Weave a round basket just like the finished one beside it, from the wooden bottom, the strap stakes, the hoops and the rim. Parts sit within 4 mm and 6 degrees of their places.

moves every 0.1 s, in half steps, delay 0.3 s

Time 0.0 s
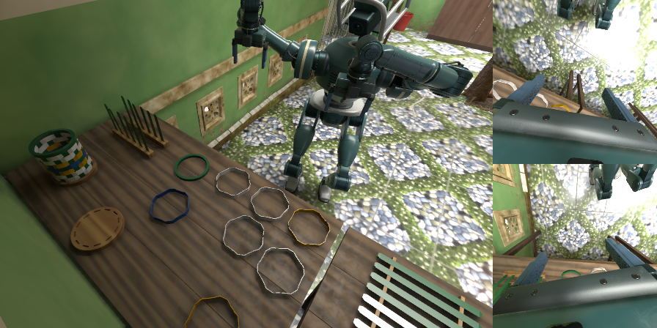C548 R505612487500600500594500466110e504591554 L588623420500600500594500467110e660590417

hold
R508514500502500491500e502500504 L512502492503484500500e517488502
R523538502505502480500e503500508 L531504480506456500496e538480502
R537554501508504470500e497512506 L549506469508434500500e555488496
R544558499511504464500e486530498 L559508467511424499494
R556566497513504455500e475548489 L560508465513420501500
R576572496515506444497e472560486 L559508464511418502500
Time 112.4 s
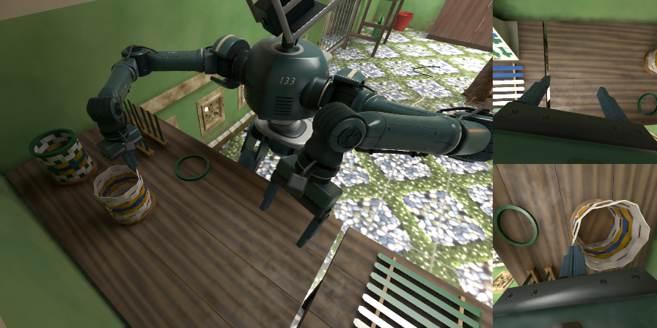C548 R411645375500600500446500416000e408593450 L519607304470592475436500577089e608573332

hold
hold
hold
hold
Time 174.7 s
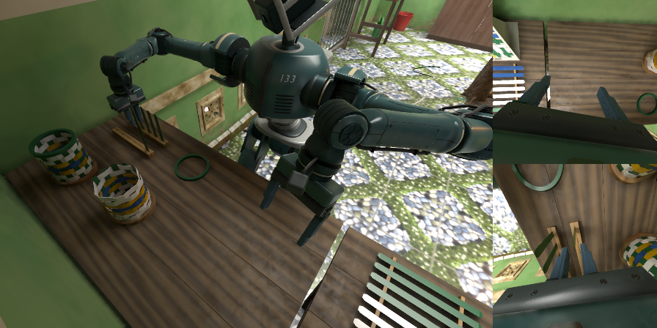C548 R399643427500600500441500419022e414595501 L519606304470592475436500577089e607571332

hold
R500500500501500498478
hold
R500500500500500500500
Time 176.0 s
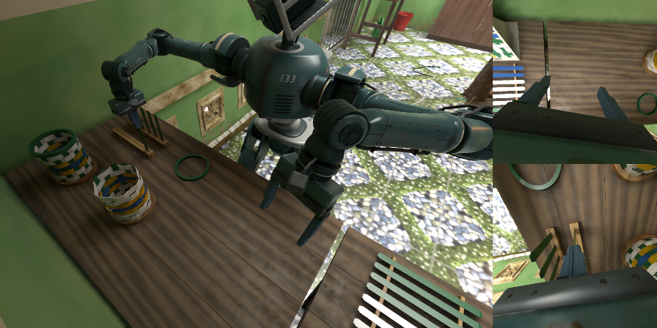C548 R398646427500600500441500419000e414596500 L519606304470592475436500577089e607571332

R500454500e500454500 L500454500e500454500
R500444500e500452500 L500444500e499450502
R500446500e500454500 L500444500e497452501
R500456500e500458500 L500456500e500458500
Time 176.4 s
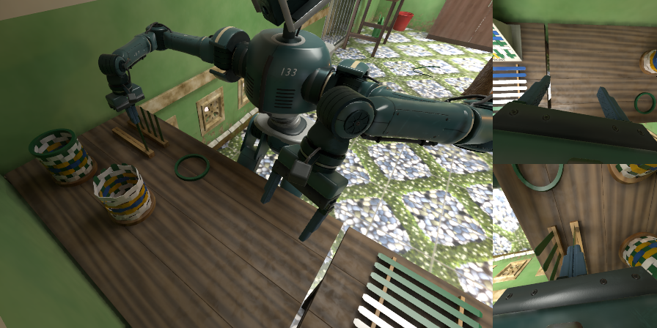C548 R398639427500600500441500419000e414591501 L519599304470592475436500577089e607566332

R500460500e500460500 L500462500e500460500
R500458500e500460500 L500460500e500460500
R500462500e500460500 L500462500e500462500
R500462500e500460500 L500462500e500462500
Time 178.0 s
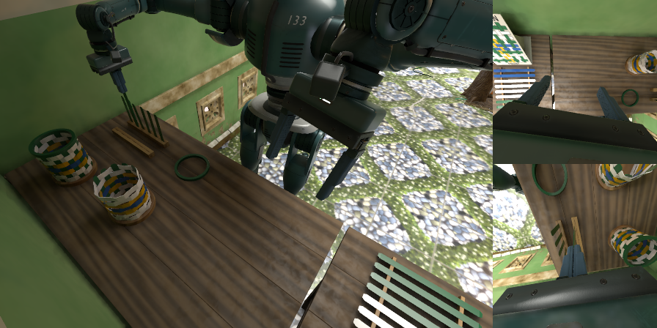C548 R398609427500600500441500419000e414558500 L519569304470592475436500577089e608534332

R499476497500504500500
R497454488500510500500
R493460450500514500500
R487480410500518500500
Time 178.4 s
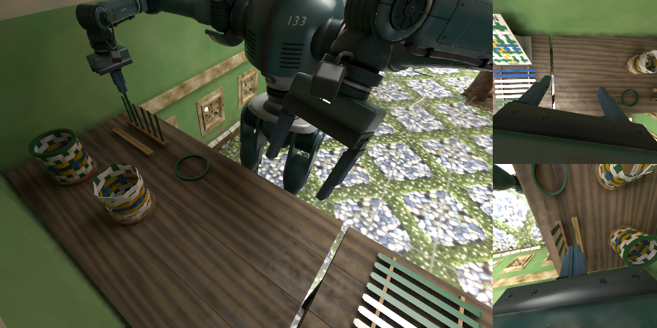C548 R398608427500600500441500420000e414558500 L519569304470592475436500577089e608534332

R482494388500520500500
R482500383500520500500
R482500383500520500500e483484386
R482500383499520502500e492484381
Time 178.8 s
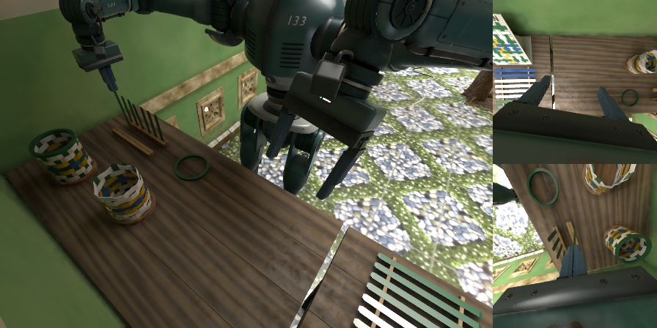C548 R396601414500600500432500427000e410556491 L519568304470592475436500577089e608534332

R483500381499520502500e502488379
R482502383499518502500e512496382 L500500500
R481500381499520502500e524494374
R480502382499520502500
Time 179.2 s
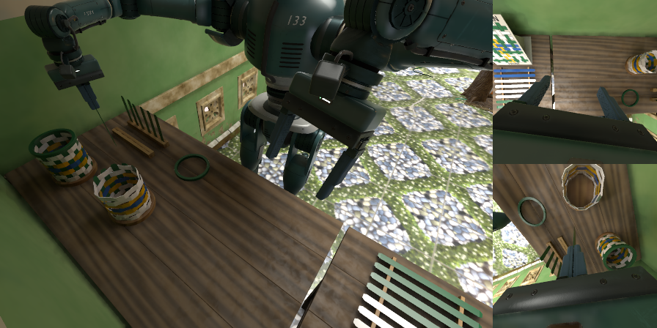C548 R393601389501600500422501438000e406553466 L519568304470592475436500577089e607534332

R482504392499518502500
R486510412499514502500
R491518445499508502500
R495524473499504502500
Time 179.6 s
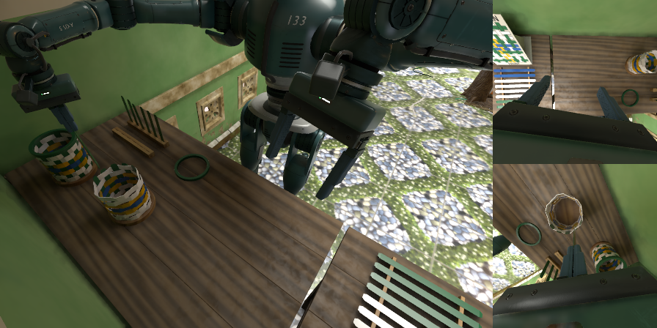C548 R389601365501600501414501449000e411551439 L519568304470592475436500577089e607534332

R495520491
R496508498
hold
hold
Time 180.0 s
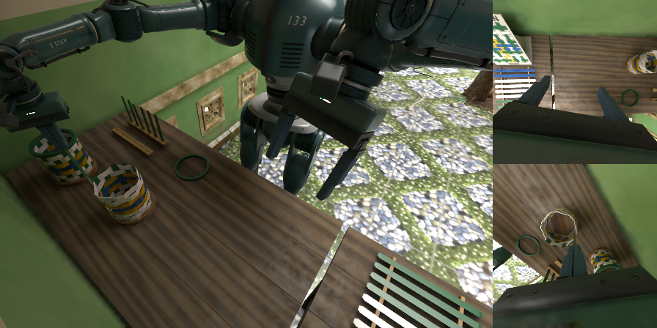C548 R388605354501600501411501454000e420553422 L519568304470592475436500577089e607534332

R497502501497500501500
R497504501
hold
hold
hold
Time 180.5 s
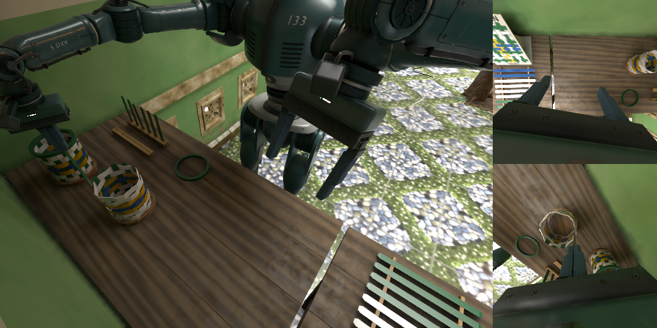C548 R387606354500600500411500454000e420554422 L519568304470592475436500577089e607534332

hold
R500502500
R500504500
hold
hold
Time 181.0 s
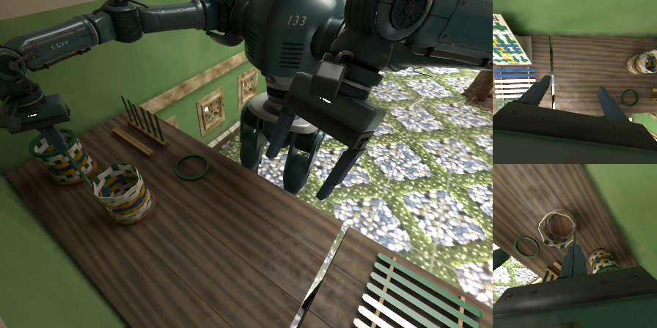C548 R387606354500600499411500454000e419554422 L519568304470592475436500577089e608534332

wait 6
R500504500 L500502500
R500512500e498510504 L500510500e500512500
R500524500e498524504 L500524500e500526500
R500536500e499536502 L500538500e500536500
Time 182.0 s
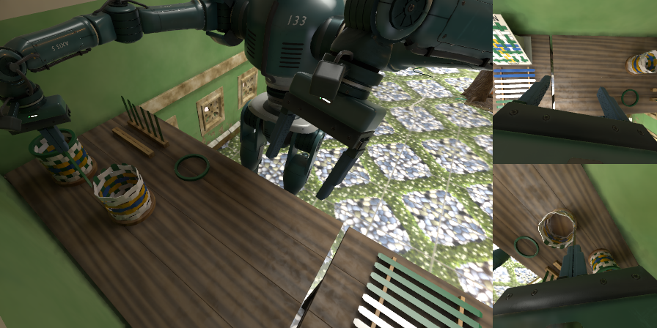C548 R387607354500600499411500454000e419554422 L519568304470592475436500577089e607534332

R500546500e499542502 L500546500e502540501
R500550500e499544502 L500550500e502544501
R500548500e499544502 L500546500e500546500
R500542500e499544502 L500542500e500544500
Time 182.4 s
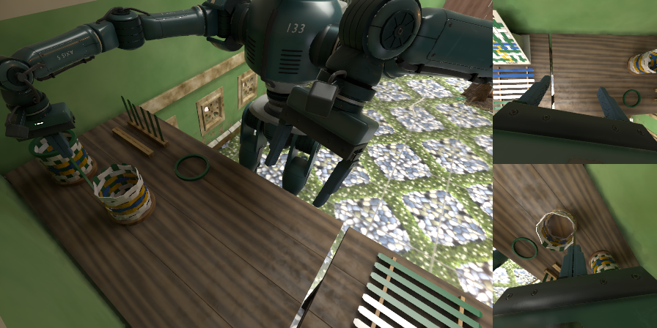C548 R387613354500600499411500454000e419559423 L519575304470592475436500577089e608538332

R500540500e499542502 L500542500e500542500
R500542500e500542500 L500542500e500542500
R500542500e500542500 L500542500e500542500
R500542500e500542500 L500542500e500542500
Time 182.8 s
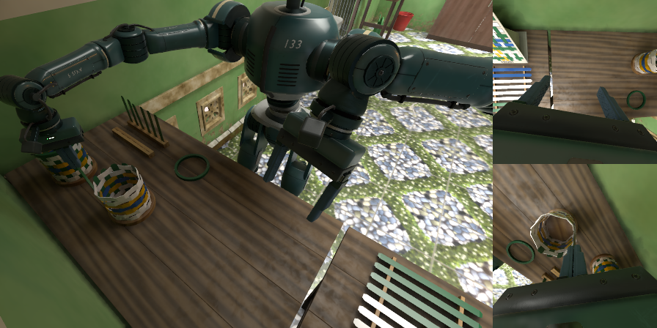C548 R387623354500600499411500454000e419569423 L519585304470592475436500577089e608548332

R500540500e500540500 L500540500e500542500
R500542500e500542500 L500542500e500542500
R498540499e500540500 L500540500e500540500
R500538500e500538500 L500538500e500538500
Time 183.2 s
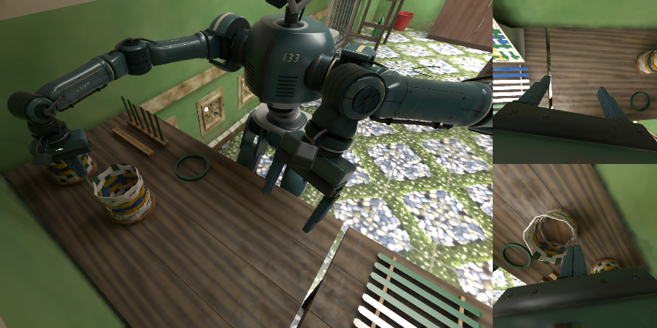C548 R387632354500600499411500454000e419577423 L519594304470592475436500577089e608557332

R500538500e499538502 L500536500e500538500
R500536500e499538502 L500536500e500538500
R500530500e500534500 L500530500e499534502
R500520500e500526500 L500520500e497528501
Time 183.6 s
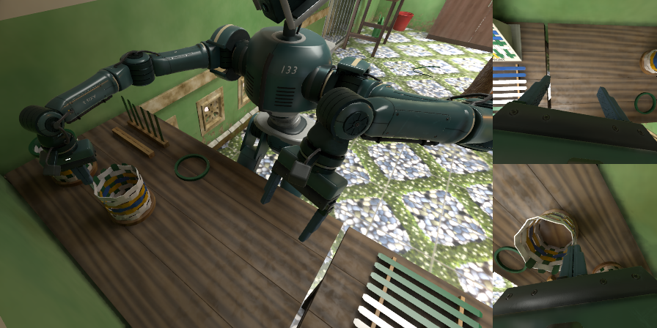C548 R387641354500600499411500454000e419586423 L519602304470592475436500577089e608565332

hold
hold
hold
hold
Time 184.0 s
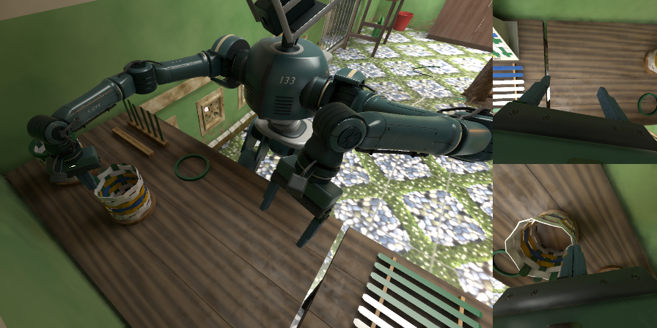C548 R387646354500600499411500454000e419593423 L519607304470592475436500577089e608573332

hold
R500500500500502500515
hold
R500500500500500500500
hold
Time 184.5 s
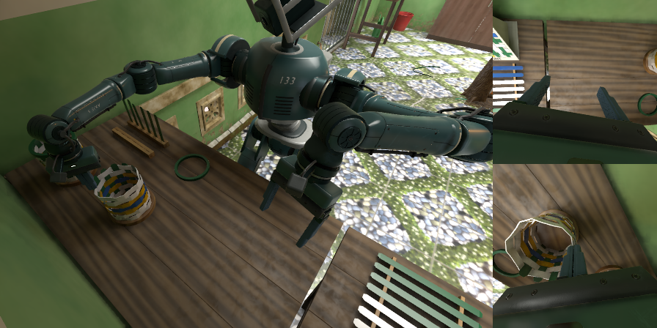C548 R387646354500600499411500454000e419593423 L519607304470592475436500577089e607573332

hold
hold
R498478508
R496458522500498500500
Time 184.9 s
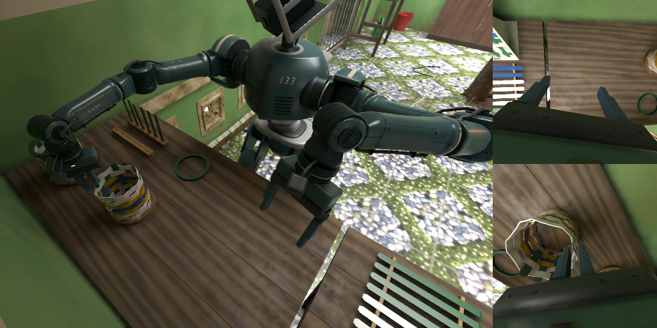C548 R387646354500600499411500455015e419593423 L519607304470592475436500577089e607573332

R489462561500494500504
R482484598500488500500
R477496619500486500500
R478498622501486498500
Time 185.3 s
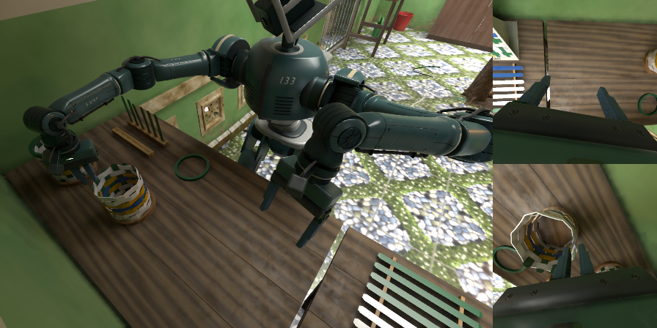C548 R387640358500600499411499454015e418591425 L519607303470592475436500577089e607573332

R479498623501488498500
R477498624501486498500
R476498626501486498500
R477498624501486498500
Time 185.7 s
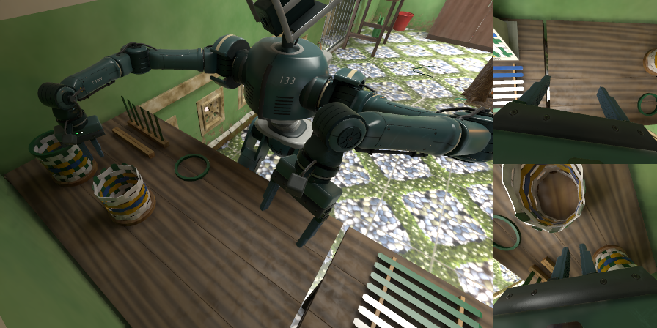C548 R382639382500600499416499445019e408590450 L519607304470592475436500577089e607573332

R478500622500486500500
R478500622500486500500
R478500622503488499500
R478500622503488499504
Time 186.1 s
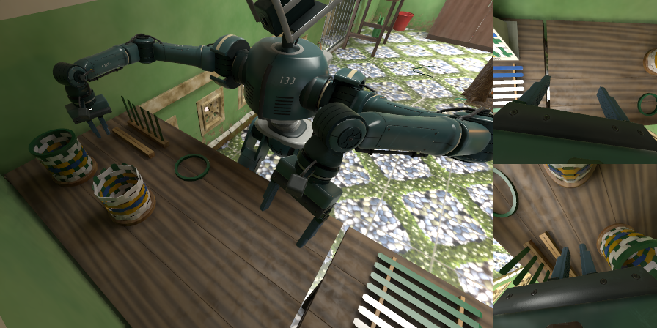C548 R377638409500600499422499437019e407592475 L519607304470592475436500577089e607573332

R478498622500486500500
R479498625500486500500
R478498620501486498500
R478500620503488499500
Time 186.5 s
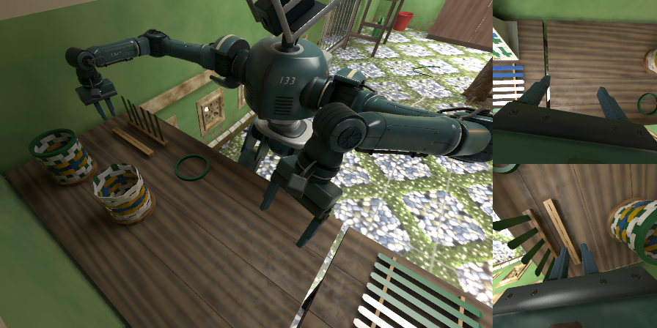C548 R372638435500600499429499430023e412595495 L519607303470592475436500577089e608573332

R479500619502488501500
R481504610502488501503e535516543
R485512584500490500500e527514528
R491518551e516510517
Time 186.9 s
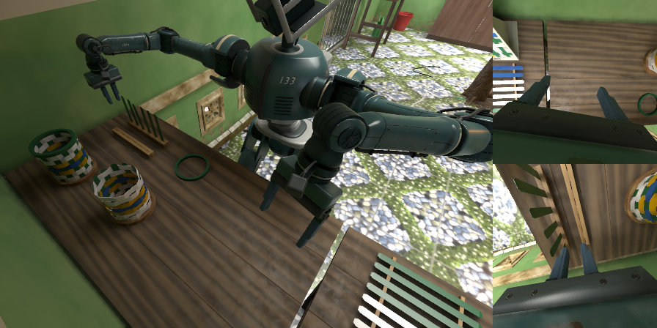C548 R368638461500600499436500423023e420598510 L519607304470592475436500577089e608573332

R495512524502498501496
R498506508
hold
hold
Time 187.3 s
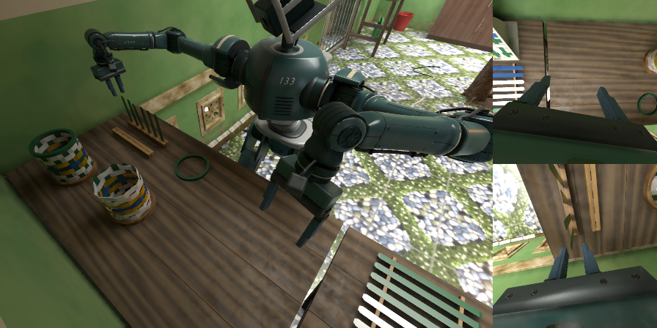C548 R365640476500600499441500420026e426600517 L519607304470592475436500577089e607573332

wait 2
R500510500
R502522501
R504526502
R504522500
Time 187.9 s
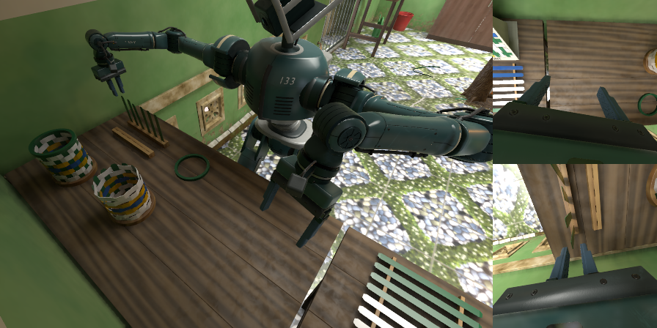C548 R365641477500600500441500419022e426601518 L519607304470592475436500577089e607573332

hold
R500502500
hold
R498500499498500499478
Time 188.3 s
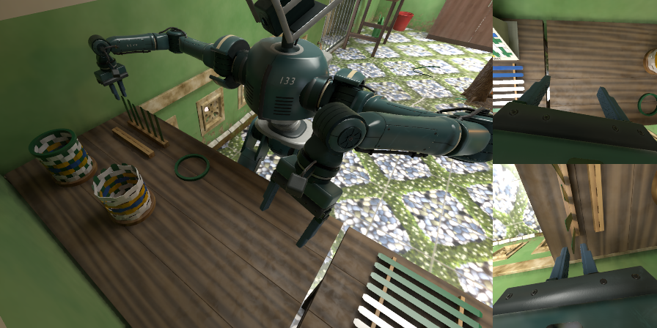C548 R365646477500600500441500419022e427601519 L519607304470592475436500577089e607573332

hold
R500500500
hold
hold
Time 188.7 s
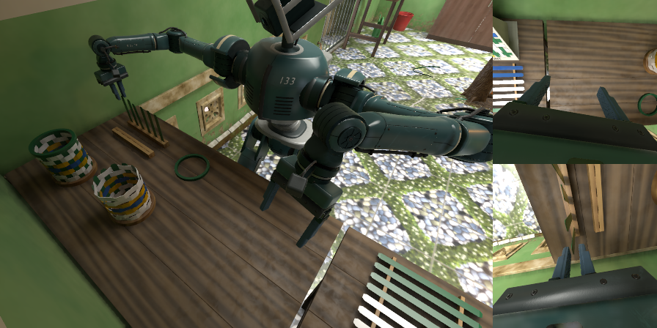C548 R365646477500600499441500419012e427601519 L519607304470592475436500577089e607573332

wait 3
R500498500 L500498500
R500488500e498490499 L500488500e500486500
R500474500e498476499 L500474500e500472500
R500462500e500460500 L500462500e500460500
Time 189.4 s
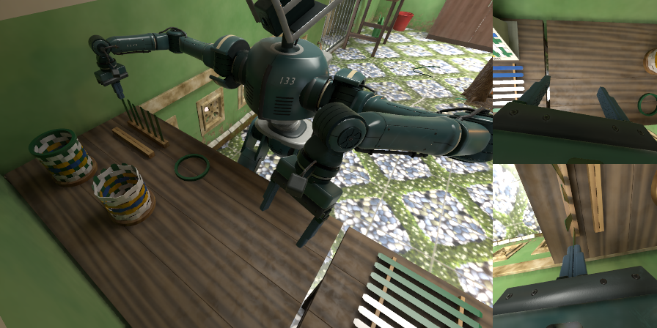C548 R365646477500600499441500419000e427601519 L519607304470592475436500577089e607573332

R500454500e500456500 L500456500e500456500
R500444500e498452499 L500444500e499450502
R500450500e498456499 L500448500e499454502
R500458500e498460499 L500456500e500460500
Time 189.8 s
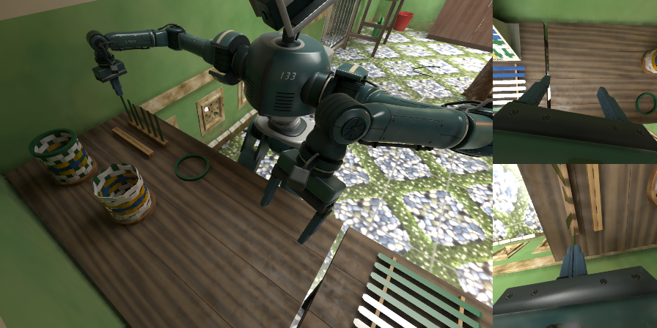C548 R365641477500600499441500419000e427596519 L519602304470592475436500577089e607568332

R500460500e498462499 L500460500e500462500
R500460500e500462500 L500462500e500462500
R500464500e500462500 L500464500e500462500
R500464500e500462500 L500464500e500462500
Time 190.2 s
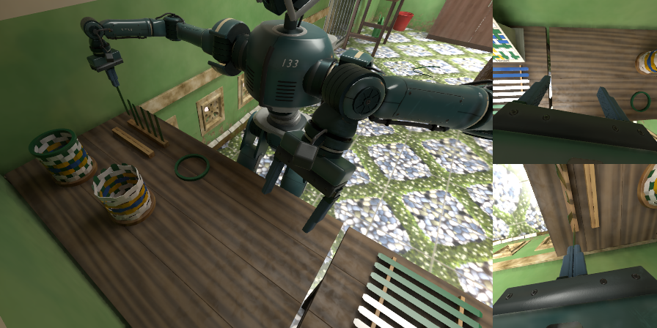C548 R365630477500600499441500419000e427587518 L519591304470592475436500577089e607558332

R500462500e500462500 L500464500e500462500
R500462500e500462500 L500462500e500462500
R500464500e500462500 L500462500e500462500
R500464500e500462500 L500462500e500462500
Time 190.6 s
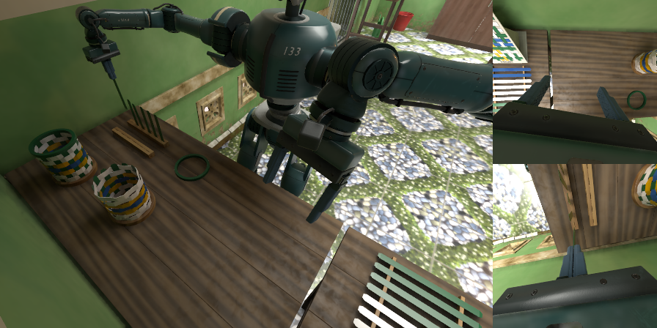C548 R365622477500600499441500419000e427579518 L519583304470592475436500577089e607550332

R500462500e500462500 L500462500e500462500
R500462500e500462500 L500464500e500462500
R500468500e500462500 L500468500e503464499
R500478500e502464501 L500478500e503470499
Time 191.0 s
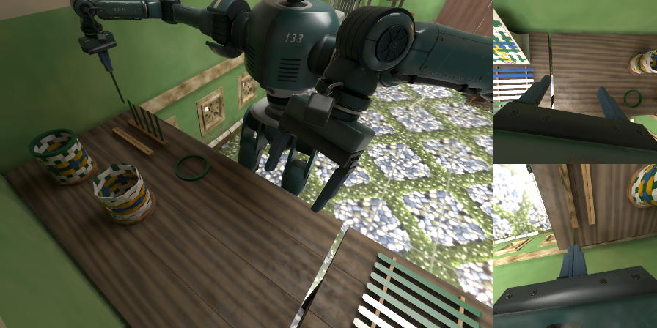C548 R365614477500600499441500419000e427571518 L519575304470592475436500577089e607542332

R500490500
hold
hold
hold
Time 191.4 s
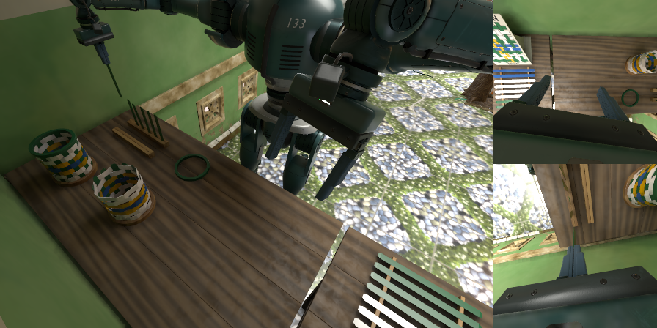C548 R365607477500600499441500419000e427563519 L519568304470592475436500577089e607534332

hold
R502478490 L500498500
R506460474500498500500
R512466437
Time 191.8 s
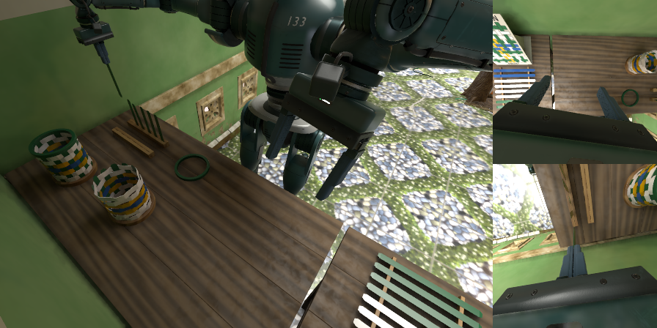C548 R365607477500600499441500419000e427562519 L519569304470592475436500577089e607534332

R519486403
R525500381
R526502380500498500500
R526500380
